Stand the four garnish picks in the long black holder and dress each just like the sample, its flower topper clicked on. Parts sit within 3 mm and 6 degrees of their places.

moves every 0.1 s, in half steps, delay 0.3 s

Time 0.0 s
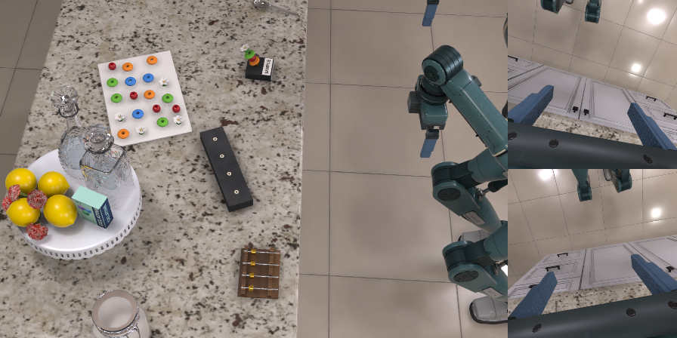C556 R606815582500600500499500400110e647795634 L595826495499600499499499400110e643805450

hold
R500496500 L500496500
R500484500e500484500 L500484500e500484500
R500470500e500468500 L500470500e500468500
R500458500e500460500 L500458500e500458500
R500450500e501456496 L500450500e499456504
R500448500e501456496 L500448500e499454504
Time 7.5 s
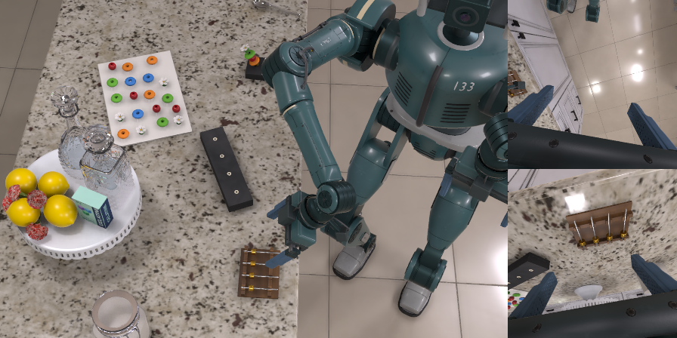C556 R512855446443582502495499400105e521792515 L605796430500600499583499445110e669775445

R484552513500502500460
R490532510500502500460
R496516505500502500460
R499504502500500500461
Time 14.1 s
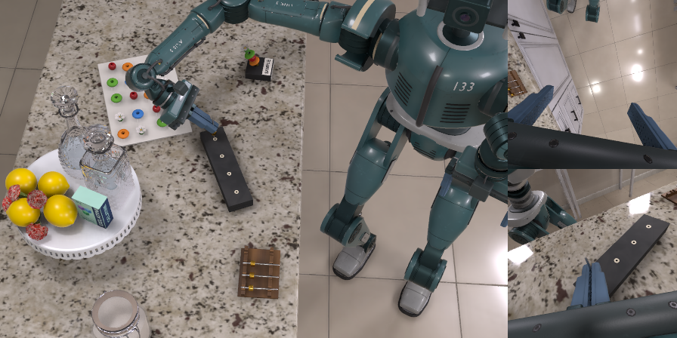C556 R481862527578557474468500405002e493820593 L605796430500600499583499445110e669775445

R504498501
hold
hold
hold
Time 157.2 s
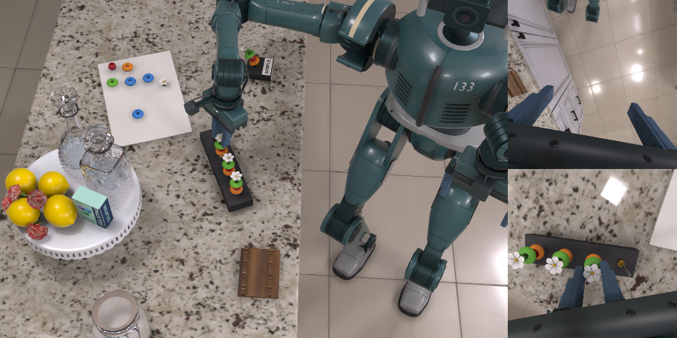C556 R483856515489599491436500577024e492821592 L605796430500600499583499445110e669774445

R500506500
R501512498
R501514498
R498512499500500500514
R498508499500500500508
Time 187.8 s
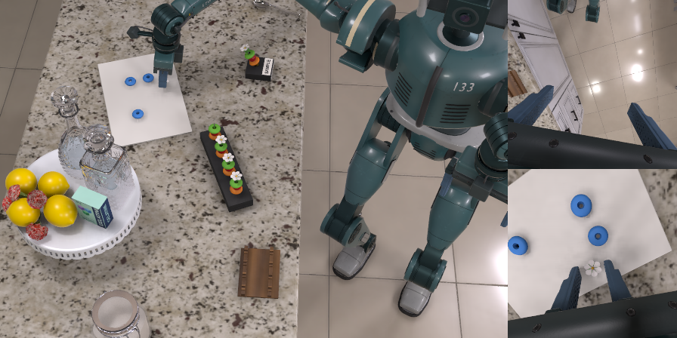C556 R445875579486599501505500600035e512815624 L605796430500600499583499445110e669774445

hold
R500502500500500500478
hold
hold
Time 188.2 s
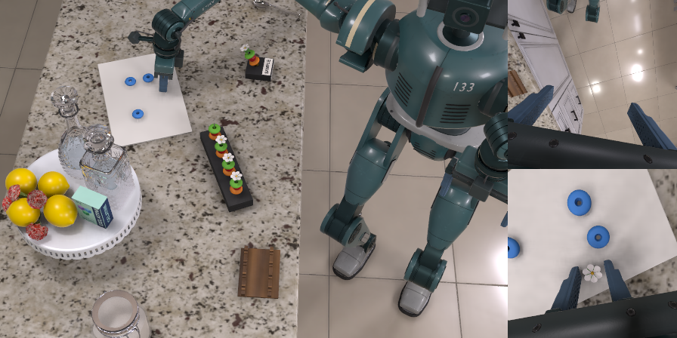C556 R445878579486599500505500600035e511815624 L605796430500600499583499445110e669774445

hold
R500498500
R500480500
R500462500
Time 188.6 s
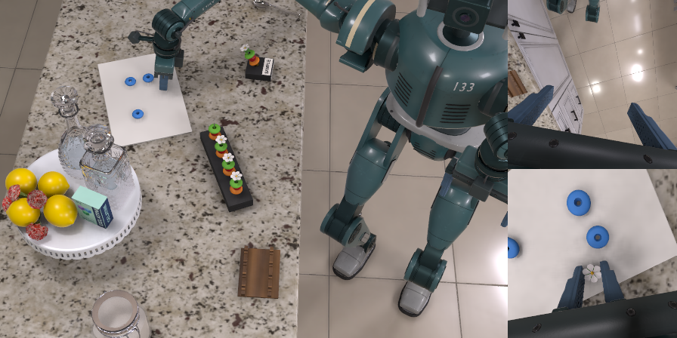C556 R445878579486599501505500600024e511815624 L605796430500600499583499445110e669774445

R500460500
R500468500
R499482502
hold
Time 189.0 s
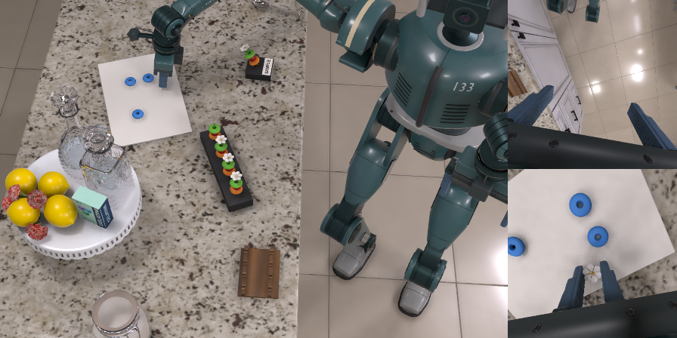C556 R445874579486599500505500600024e512815625 L605796430500600499583499445110e669774445

hold
hold
R511482486500494500500
R521464471500488500500
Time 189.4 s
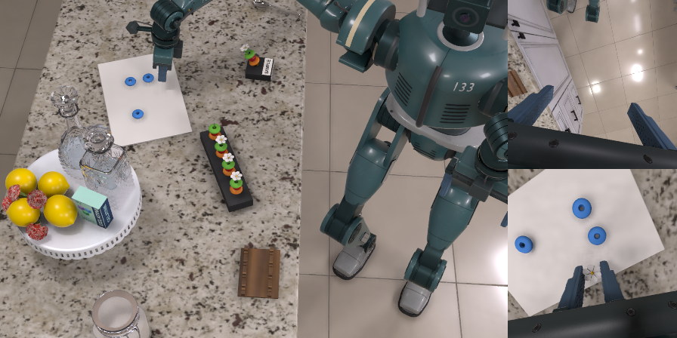C556 R445870579486599500505500600024e512815625 L605796430500600499583499445110e669774445

R532448457500482500500
R539440444500476500500
R548440433501470498500e483512483
R553450424501468498500e476516476
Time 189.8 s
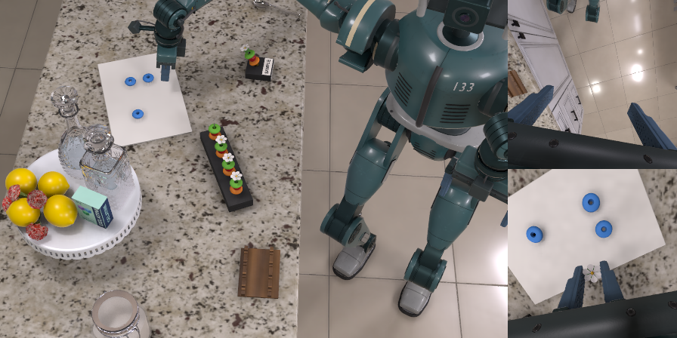C556 R447866576486599500500500600024e512815625 L605796430500600499583499445110e669774445

R555464419500466500500
R556476417498466499500
R558486415498466499500
R558494415498466499500
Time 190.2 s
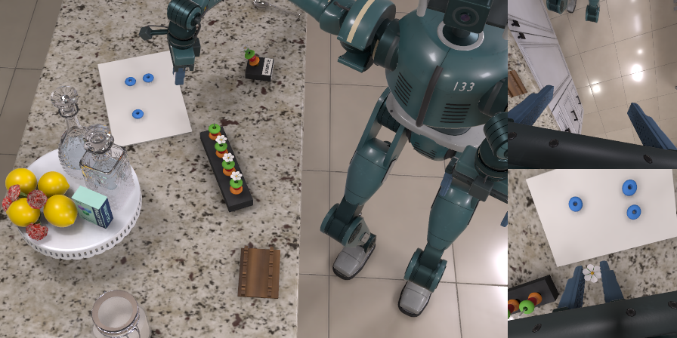C556 R458853560486599497476500597024e509817622 L605796430500600499583499445110e669774445

R555500419501466498500
R551500423500468500500
R541504436500472500500
R532510451498478499500
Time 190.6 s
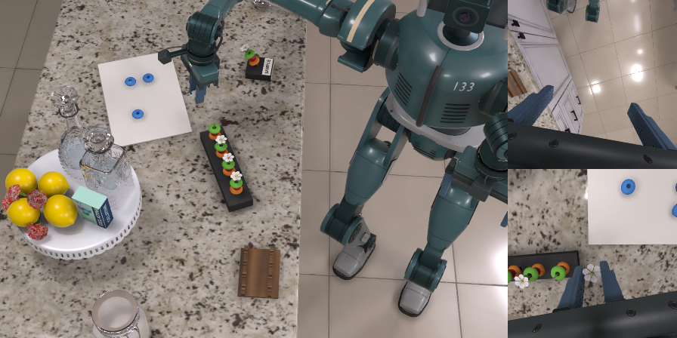C556 R470850542487599493452500588024e503819614 L605796430500600499583499445110e669774445

R518516474498488499500
R508520491500496500500
R501514498
hold
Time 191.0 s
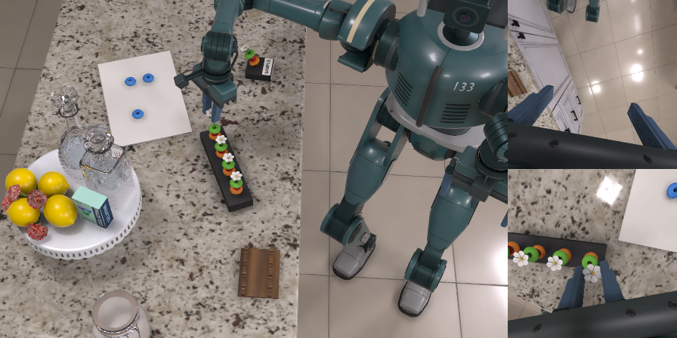C556 R478851529489599491437500577024e497821604 L605796430500600499583499445110e669774445

hold
hold
R502508501
R502514501
R502516501
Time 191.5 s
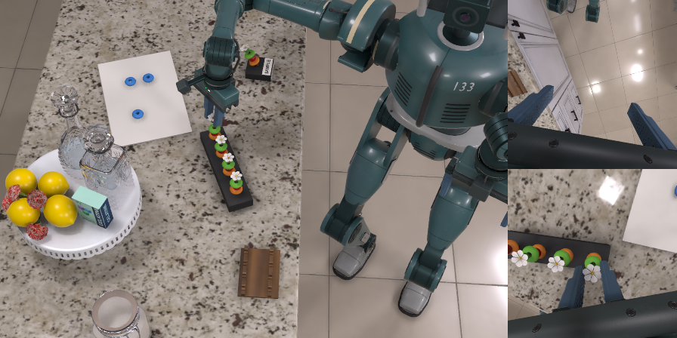C556 R479854528489599491436500577024e497821604 L605796430500600499583499445110e669774445

R502516501
R500516500
R500514500
R500512500
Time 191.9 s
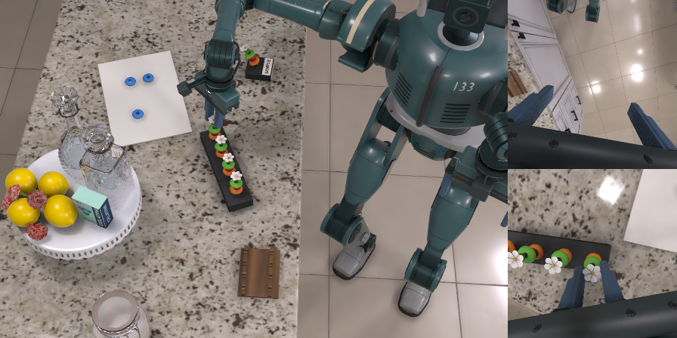C556 R479856529489599491436500577024e497821605 L605796430500600499583499445110e669774445

R500514500
hold
hold
hold
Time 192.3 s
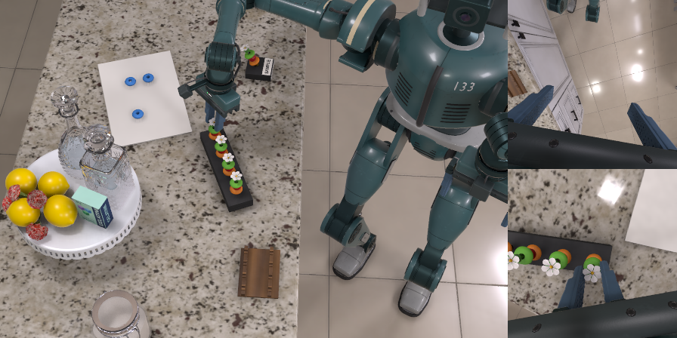C556 R479858529489599490436500577024e498821606 L605796430500600499583499445110e669774445

R499506502
R499496502
R500488500
R500484500
R500488500
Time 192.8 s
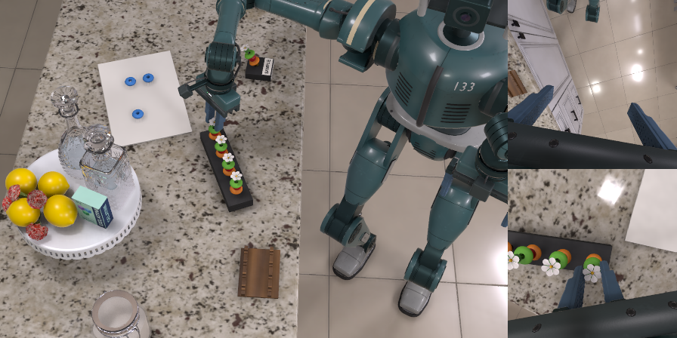C556 R479858529489599491436500577024e498821606 L605796430500600499583499445110e669774445

hold
hold
hold
R500506500
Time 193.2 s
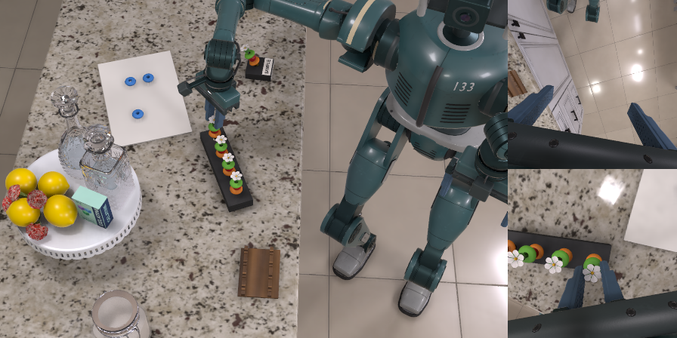C556 R479856529489599491436500577024e497821605 L605796430500600499583499445110e669774445

R500514500
R500516500
R500512500500500500515
R499506502500500500509
hold
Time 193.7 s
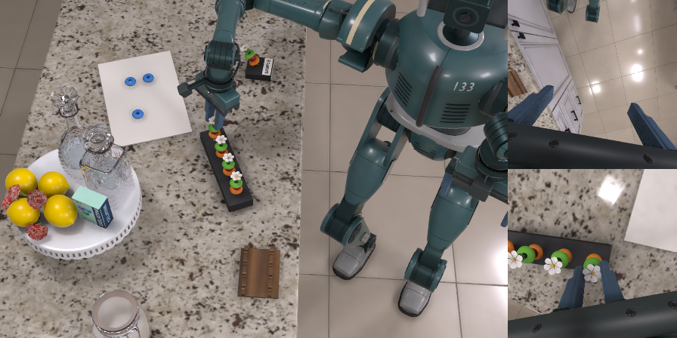C556 R479857529489599491436500577024e498821605 L605796430500600499583499445110e669774445

hold
hold
hold
R503480503
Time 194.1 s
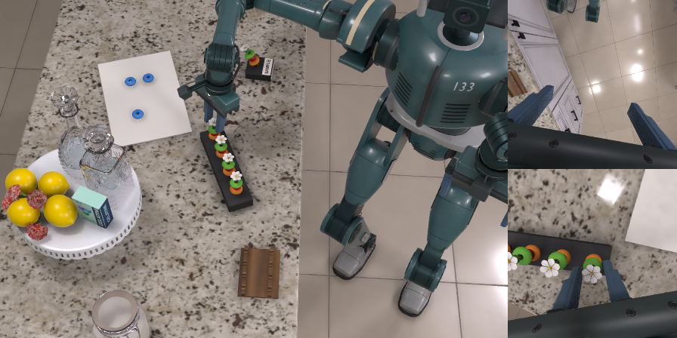C556 R479859529489599491436500577032e498821606 L605796430500600499583499445110e669774445

R505458507
R513438513
R519426518500500500540
R525420523500500500540
R527424524500500500540
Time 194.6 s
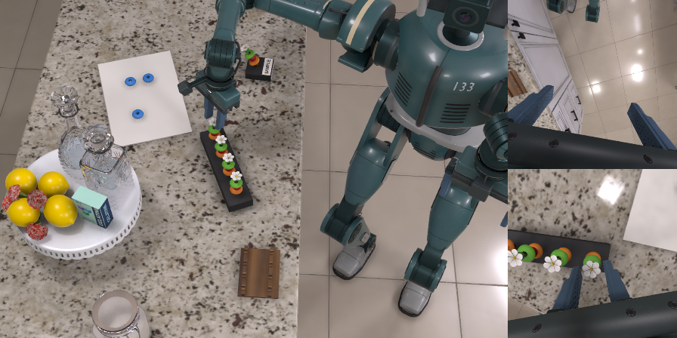C556 R479855529489599491436500577033e498821605 L605796430500600499583499445110e669774445

R520448516501500498540
R511472509501500498540
R506484505501500498540e501494498
R506484505500500500538e503490500
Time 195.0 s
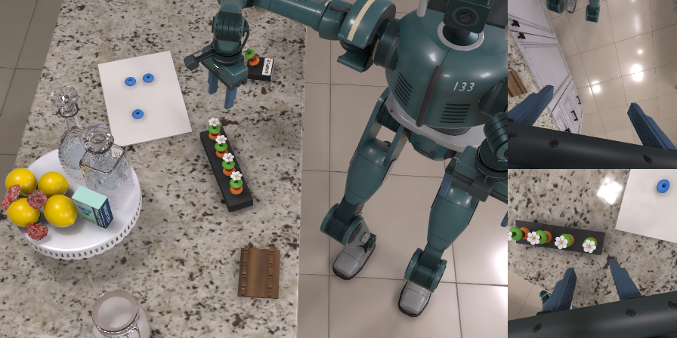C556 R484838534489599490436500577054e497819605 L605796430500600499583499445110e669774445

R508484506e502486504 Le500498500
R508484506e503484505 Le499500502
R506482505e503484505 Le499502502
R506482505e506484502
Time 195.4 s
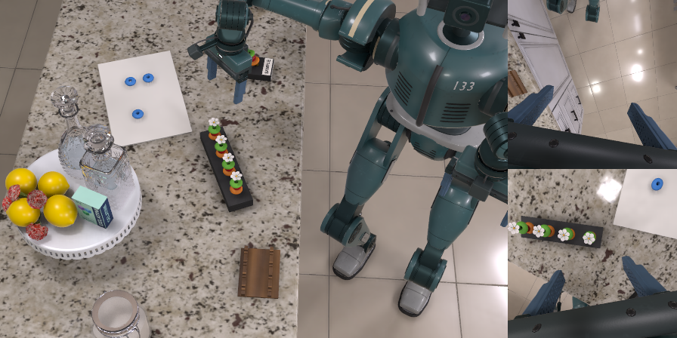C556 R486833535489599491436500577090e497818604 L605796430500600499583499445110e670774445

R506486505e504486501
Re503492503
R502498501
hold
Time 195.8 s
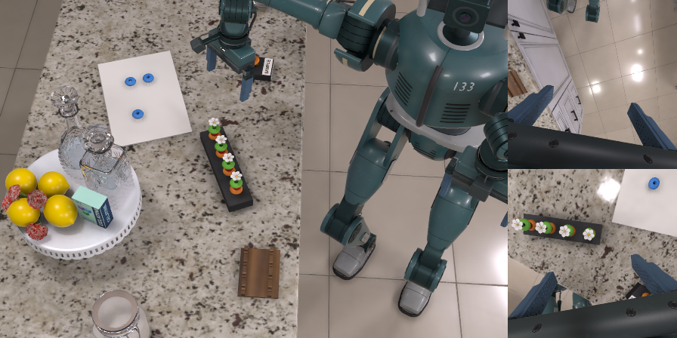C556 R488829537489599491436500577110e498815605 L605796430500600499583499445110e670774445

hold
hold
hold
hold
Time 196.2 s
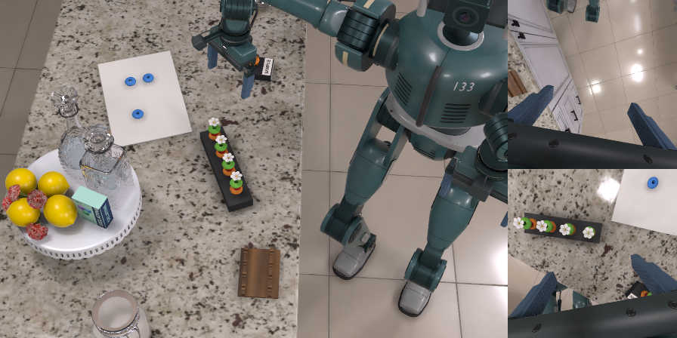C556 R489828537489599491436500577110e498814606 L605796430500600499583499445110e669774445

hold
hold
hold
hold
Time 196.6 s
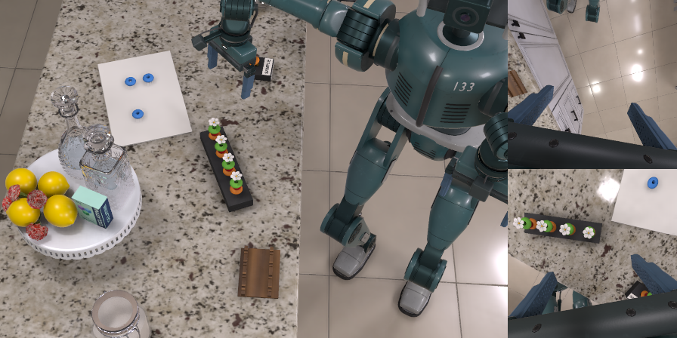C556 R489828537489599491436500577110e498814606 L605796430500600499583499445110e669774445

hold
hold
hold
hold
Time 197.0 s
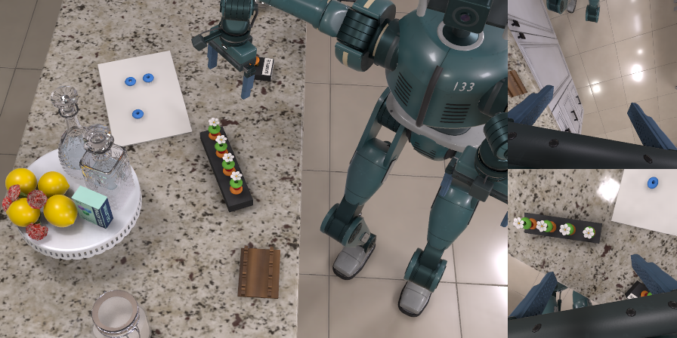C556 R489828537489599491436500577110e498814606 L605796430500600499583499445110e669774445

done
